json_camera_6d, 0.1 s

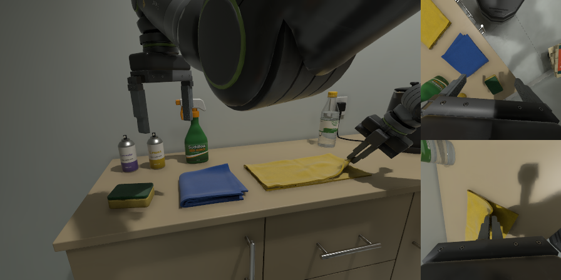R 421 52 606, -29 66 69, 50 72 -49, 4. L -84 -40 411, 4 96 29, -56 26 -79, 110. Camera 286, -4 -96 -29
{"right": {"position": [0.421, 0.052, 0.606], "rotation": [0.818, -0.201, 0.539, 0.496, 0.720, -0.485], "gripper": 0.004}, "left": {"position": [-0.084, -0.040, 0.411], "rotation": [0.829, 0.126, -0.545, -0.558, 0.260, -0.788], "gripper": 0.110}}

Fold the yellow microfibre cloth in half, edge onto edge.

{"right": {"position": [0.427, 0.060, 0.602], "rotation": [0.818, -0.199, 0.539, 0.488, 0.736, -0.469], "gripper": 0.006}, "left": {"position": [-0.084, -0.039, 0.411], "rotation": [0.829, 0.126, -0.545, -0.558, 0.261, -0.788], "gripper": 0.110}}
